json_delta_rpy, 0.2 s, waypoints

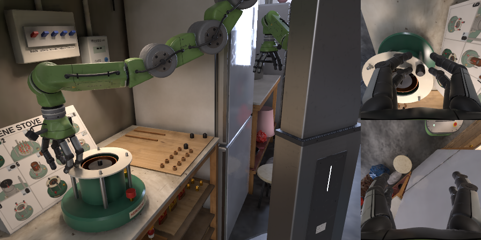R 466 -294 318, 0 0 -100, 0 100 0, 126, tips 18 -74 147, 18 74 147, -18 74 147, -18 -74 147. L 114 771 179, 0 0 -100, 77 64 0, 36, tips 19 26 147, 18 -26 147, -18 -26 147, -18 26 146. Base. Camera -659 726 542, 87 -37 -33, -41 -91 -4

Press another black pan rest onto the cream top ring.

{"right": {"position": {"x": 0.0, "y": 0.2, "z": 0.0}}, "left": {"position": {"x": 0.1, "y": 0.1, "z": 3.9}, "grip": 0.29, "thumb": {"thumb_x": 0.0, "thumb_y": 0.2, "thumb_z": 0.0}, "index": {"index_x": 0.0, "index_y": 0.1, "index_z": -0.6}, "middle": {"middle_x": 0.0, "middle_y": -0.7, "middle_z": 0.2}, "ring": {"ring_x": 0.0, "ring_y": 0.7, "ring_z": 0.3}}}
